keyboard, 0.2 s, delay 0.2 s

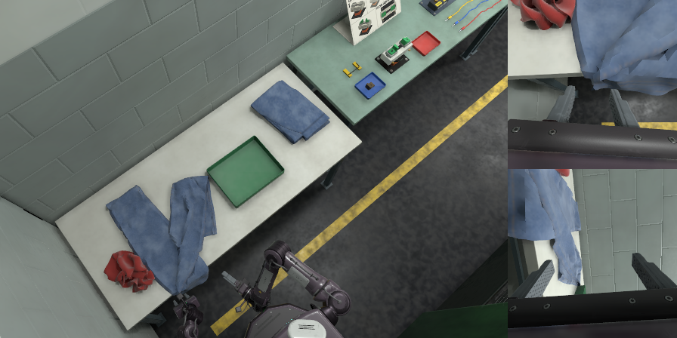R -114 2073 256, -80 1 60, -1 -100 1, 110. L -332 2144 151, -42 81 40, 82 15 55, 48. Base. Camera 2206, 1 93 36, 100 -1 0

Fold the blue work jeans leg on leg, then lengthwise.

R> a3 f1 s2 q1 L> d2 r6 s3 k1 e4 j6 z17
